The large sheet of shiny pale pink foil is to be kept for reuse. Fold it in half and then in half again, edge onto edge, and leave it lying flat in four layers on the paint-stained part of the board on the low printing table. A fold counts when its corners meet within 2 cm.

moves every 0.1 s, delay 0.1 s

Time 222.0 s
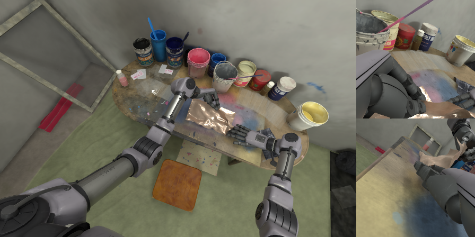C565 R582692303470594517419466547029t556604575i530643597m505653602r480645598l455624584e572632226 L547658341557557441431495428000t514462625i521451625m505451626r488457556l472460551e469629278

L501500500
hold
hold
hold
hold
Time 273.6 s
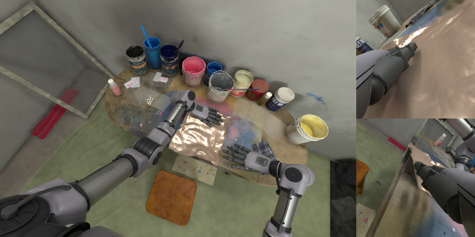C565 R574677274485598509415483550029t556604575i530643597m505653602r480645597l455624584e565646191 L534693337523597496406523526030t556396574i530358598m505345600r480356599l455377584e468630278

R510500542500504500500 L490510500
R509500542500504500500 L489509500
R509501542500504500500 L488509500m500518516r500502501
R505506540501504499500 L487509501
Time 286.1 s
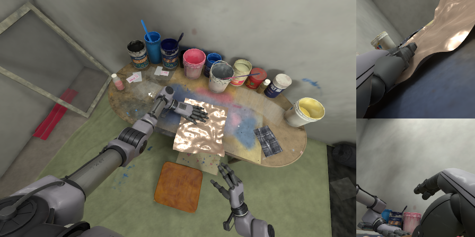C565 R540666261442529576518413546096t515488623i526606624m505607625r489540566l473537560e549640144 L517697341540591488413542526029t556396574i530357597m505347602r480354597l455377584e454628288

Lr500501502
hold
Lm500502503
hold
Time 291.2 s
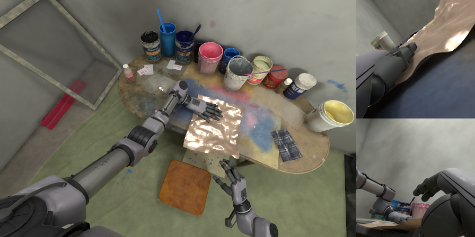C565 R542662266447536577517416551093t515492624i525600626m505602625r489540566l473537560e550640144 L533684339539591486415542532029t556396574i530356597m505347602r480355598l455377584e465624287

R508494524496503499500t500505500i500497500m500495500 L498502500501500504500
R507500526496501500500t500506500i500497499m500495500 L498503501501499504500
R507505526497501501500t500506500i500496500m500495500 L498504500501499504500i500501501
R506509522498501501500t500506500i500496500m500495500
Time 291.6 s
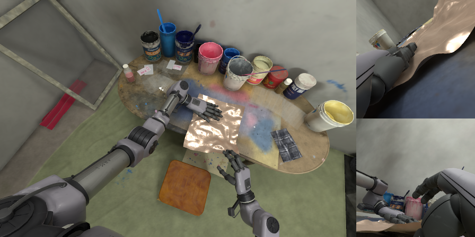C565 R546659276450542576518419556080t515500624i525594626m505595625r489540566l473537560e547644150 L532684339537592487414539532031t556396574i530355595m505345600r480354596l455377584e465625287

R505510517498500500500t500506500i499494500m500495500 L499504499501500503500i500503503r500502502
R503506509t499506500m500495500 Lm500504505r500503503
R501502502t499505500i500496500m500495500 Li500504504m500505506
R500501499t500505500i500495500m500495500 Li499504505
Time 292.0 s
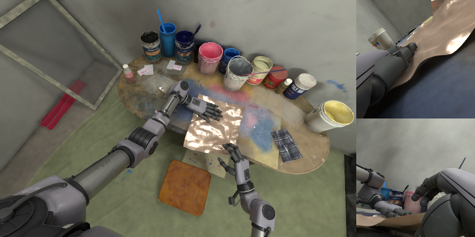C565 R548663283450543575519421558066t515508624i524588625m505589625r489540566l473537560e544647158 L532684339536593488413538533031t556396574i531355594m505344599r480354595l455377584e465625286

Rt500505500i500495500m500495500 Lm500506506r500503504
Ri500495500m500495500 Li499504505m500506506
Rt500504500i500495500m500495500 Lm499506507r500503504
Rt500504500i500495500m500495500 Li499505505r500504504
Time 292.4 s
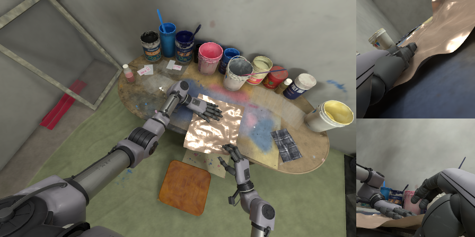C565 R549663283450544575519421558054t515513624i524583625m505583625r489540566l473537560e544648158 L532684339536592487414538533031t556396574i530356595m505345600r480354596l455377584e465625286

Ri500495500m500495500 Li499505505
Rt500503500i500495500m500495500 Li499505506m499506507
Rt500503500i500495500m500495500
Rt500504500i500495500m500495500 Lm499506507r500503504
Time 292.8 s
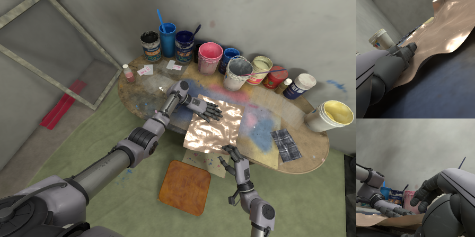C565 R549663283450544575519421558045t515517624i523577625m505577625r489540566l473537560e544648158 L532684339536592487414539533030t556396574i530356596m505346601r480355597l455377584e465625286

Rt500504500i500495500m500495500
Rt500504500i500495500m500495500 Lm499506506
Rt500504500i500495500m500495500 Lm499507506
Rt500504500i500495500m500495500
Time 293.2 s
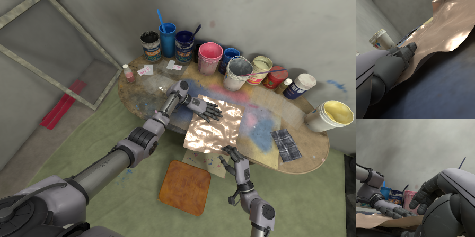C565 R549663283450544575519421558034t515521624i523570625m505571625r489540566l473537560e544648158 L532684339537592487414539533030t556396574i530356597m505346602r480355598l455377584e465625286

Rt500504500i500495500m500495500 Li499505505
Rt500504500i500495500m500495500
Rt500504500i500495500m500495500 Lm499505506
Rt500504500i500495500m500495500
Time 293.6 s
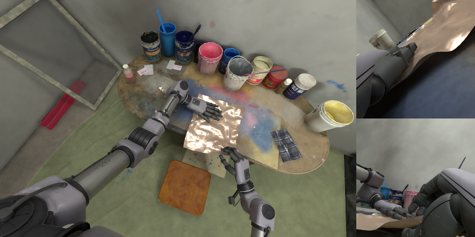C565 R549663283450544575519421558024t515526624i522564625m505565625r489540566l473537560e544648158 L532684339537592487414539533029t556396574i530357597m505347601r480355598l455377584e465625286

Rt500504500i499495500m500495500
Rt500504500i499495500m500495500 Lm499507507
Rt500505500i499494500m500495500 Li499505506m499506507
Rt500505500i499494500m500495500 Lr500503503
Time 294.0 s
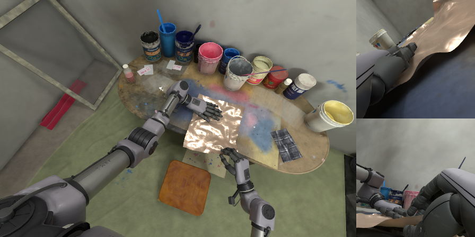C565 R549663283450544575519421558013t515530624i521558626m505558625r489540566l473537560e544648158 L532684339537592487414539533029t556396574i530357597m505347601r480355598l455377584e465625286

Rt500505500i499494500m500495500 Lm499507507
Rt500505500i499494499m500495500 Lm499507507
Rt500505500i499494499m500495500 Lr500503502
Rt500505500m500495500
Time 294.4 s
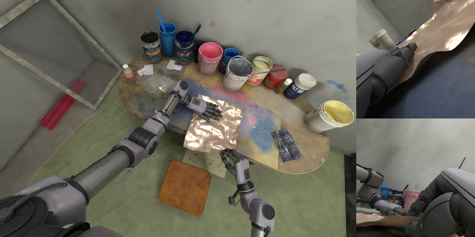C565 R549663283450544575519421558001t515536624i521552626m505552626r489540566l473537560e544648158 L532684339537592487414539533029t556396574i530357597m505347602r480356598l455377584e465625286

Rt500506500m500495500
Rt500507499m500496499
Rm500496498 Li499505505m499506507
Rt501514495i499492497m500492495r500500498l500500498 Lm499506507r500502503
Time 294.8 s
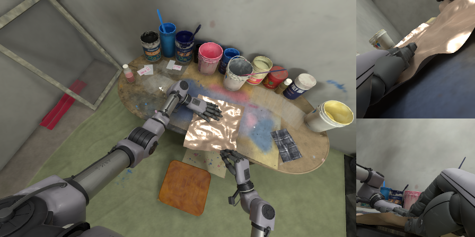C565 R549663283450544575519421558000t515538626i521551626m505550627r489540566l473537560e544648158 L532684339537592487414539533029t556396574i530357597m505347602r480356598l455377584e465625286

Rt502521492i499488496m500489494r500500497 Lm499506507
Rt502524490i499486495m500487493r500500497l500500497 Lm499506507
Rr500500497 Lm499506507r500502502
Rr500500497l500500498 Lm499506507
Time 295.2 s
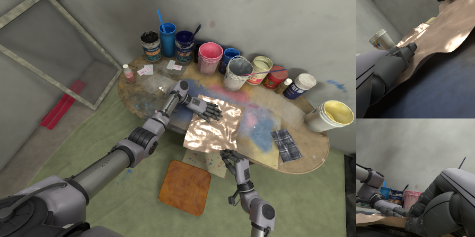C565 R549663283450544575519421558000t515538625i521550625m505549626r489540564l473537558e544648158 L532684339537592487414539533029t556396574i530357597m505346602r480356598l455377584e465625286

Rr500500497l500500498 Lm499508508
Rr500500497l500500498 Lm499509509r500501502
Rr500501497l500500498 Lm499509509
Rl500501498 Lm499506506
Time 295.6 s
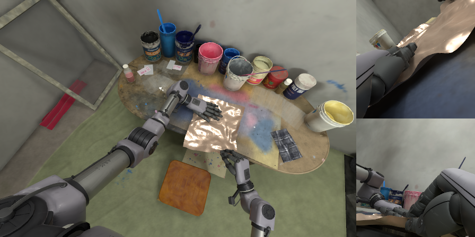C565 R549663283450544575519421558000t515539625i521550626m505549626r489540560l473537555e544648158 L532684339537592487414539533029t556396574i530357597m505347602r480356598l455377584e465625286

Rr500501498l500501498 Lm499505505
Rr500501498l500501498 Lm499505505
Rl500501498 Li499505505m499506506
Rr500501499 Lm499506506
Rr500501499l500501499 Lm499506506r500502501
R500498500499500501500r500501499l500501499 Lm499506506
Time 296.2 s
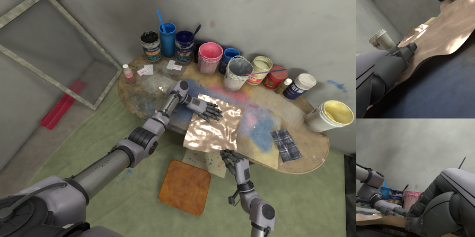C565 R549663283450544575519421558000t515539625i521550626m505549626r488542556l473539552e544648158 L532684339537592487414539533029t556396574i530357597m505346602r480355598l455377584e465625286

R501488503496500502500 Lm499506506
R502476508492500502500
R503468515488500503500 Lm499506507r500501502
R505465520486501505500 Lm499507507
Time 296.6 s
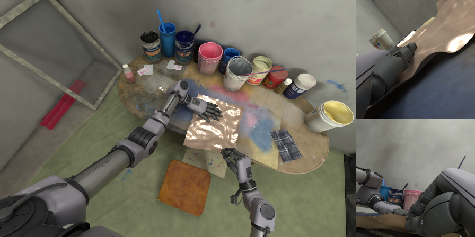C565 R549658285449547572520425563000t515539625i521550626m505549626r488543556l472540551e542648160 L532684339537592487414539533029t556396574i530357597m505347601r480356597l455377584e465625286

R508468524484501505500 Lm499506507
R509472526482501505500 Li499505506m499507507
R510477527482501506500 Lm499507507
R509483526482501506500 Lm499507507
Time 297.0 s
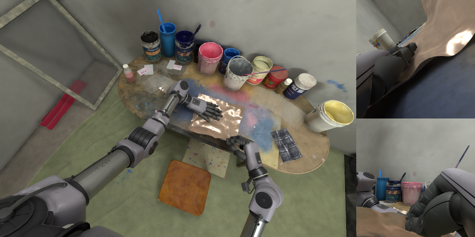C565 R552645294445558560525443578000t515539625i521551626m505549627r488543556l472540551e535652178 L532684339536592487414539532029t556396574i530357596m505346601r480355597l455377584e465625286

R509487526482500506500 Lm499507507
R508489527482500505500 Lm499507507
R509492527482500505500 Lm499507507
R508494527483500505500 Lm499507508
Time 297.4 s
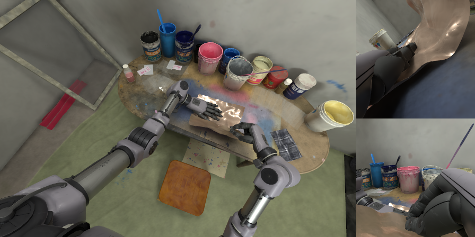C565 R556639305440567544530467590000t515540625i521551626m505549627r488543556l472540551e538651200 L532684339537592487414539533029t556396574i530357597m505347602r480355598l455377584e465625286

R509497526483500505500 Lm499507508
R509499526482500505500 Lm499507508
R509501528482501505500 Lm499507508
R510504529483501505500 Lm499507508r500501501
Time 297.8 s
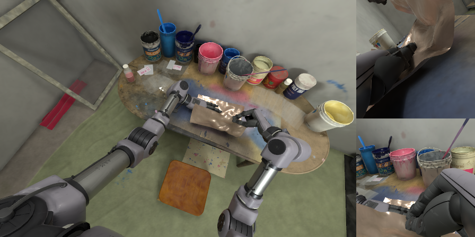C565 R560638316434570526531494595000t516540625i521551626m505549627r488543556l472540551e544644220 L532684339537592487414539532029t556396574i530357597m505346602r480355598l455377584e465625286

R510508529483500505500 Lm499507507
R510512529483500505500 Lm499507508
R510517531484500504500 Lm499507507
R510523533486500503500 Lm499506506
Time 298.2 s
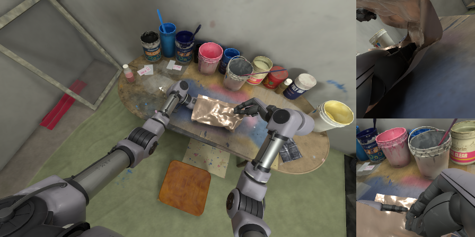C565 R564641328428569508530521593000t516540625i521551626m505549627r488543556l472540551e551633236 L532684339537592487414539533029t556396574i530357597m505346602r480355598l455377584e465625286

R511529532489501503500 Lm499507507
R510532527492501502500 Lm499507507
R507530520495501501500 Lm499507507
R505525514497501500500 Lm499507507
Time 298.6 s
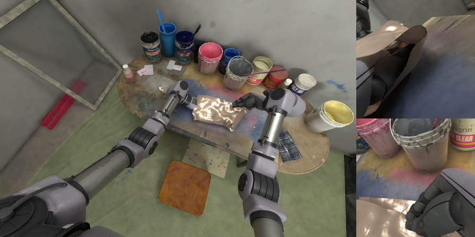C565 R568651341424565496528538588000t516540625i521551626m505549627r488543556l472540551e558618250 L532684339537592487414539533029t555396574i530357597m505346602r480355598l455377584e465625286

R503514507 Lt501501501m499507507
Lm499507507
Lm499507507
Lm499507507
